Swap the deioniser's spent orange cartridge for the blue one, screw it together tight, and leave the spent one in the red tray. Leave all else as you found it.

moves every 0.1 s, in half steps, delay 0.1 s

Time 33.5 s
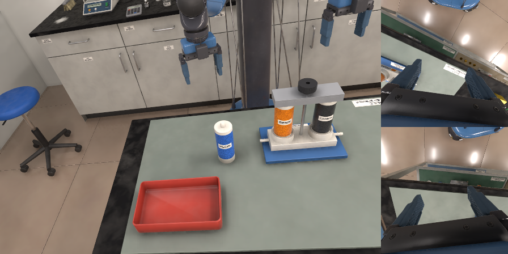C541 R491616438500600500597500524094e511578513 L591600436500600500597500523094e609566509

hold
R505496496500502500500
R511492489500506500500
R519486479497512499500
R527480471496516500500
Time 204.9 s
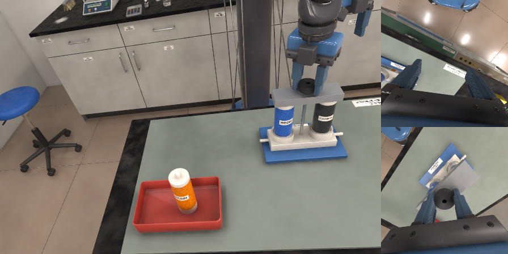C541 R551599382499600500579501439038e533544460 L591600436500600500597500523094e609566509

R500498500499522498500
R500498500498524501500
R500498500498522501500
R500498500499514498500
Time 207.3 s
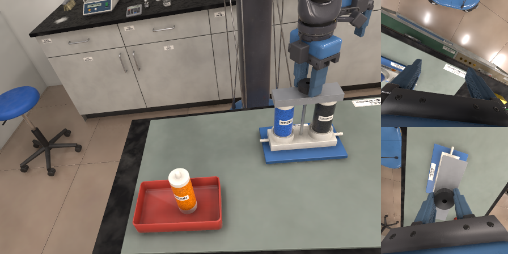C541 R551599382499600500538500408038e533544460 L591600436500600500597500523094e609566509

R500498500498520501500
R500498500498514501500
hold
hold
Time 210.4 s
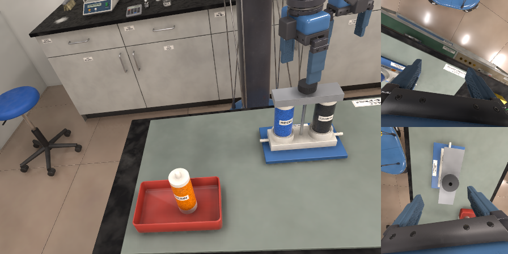C541 R546587386501600496530496405094e530550464 L591600436500600500597500523094e609566509

R469498524494468500500
R465500526494470502500
R465502526494470502500
R465502526494470500500
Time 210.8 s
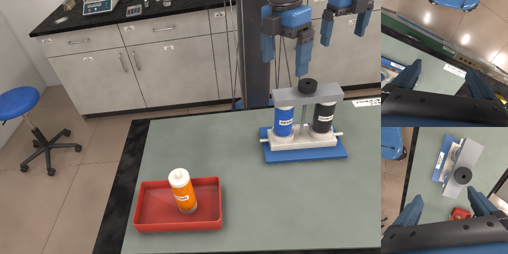C541 R538587391501600491552492415094e526557470 L591600436500600500597500523094e609566509

R463504526492470501500
R463504526493470503500
R466504523493474503500
R473506518494480502500
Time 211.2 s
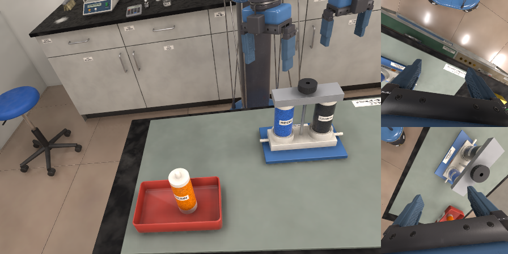C541 R530587397503599486570488430094e521563478 L591600436500600500597500523094e609566509

R478506516496486502500
R485502511496490502500
R493502505498494501500
R499500503
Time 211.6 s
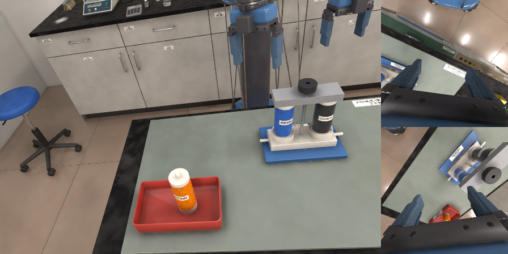C541 R526588400504598482579486440094e519566483 L591600436500600500597500523094e609566509

hold
hold
hold
hold
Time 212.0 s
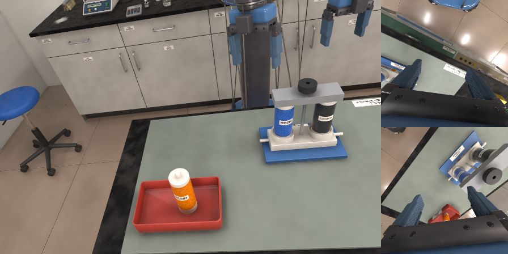C541 R525589401504598482579486441094e519567483 L591600436500600500597500523094e609566509

hold
hold
hold
hold
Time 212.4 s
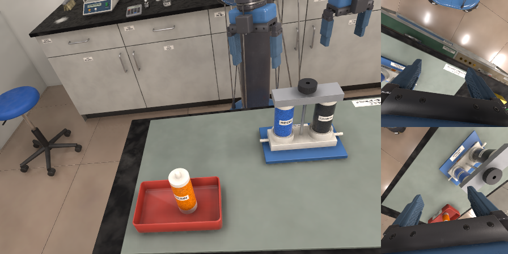C541 R525589401504598482579486441094e519567483 L591600436500600500597500523094e609566509

done
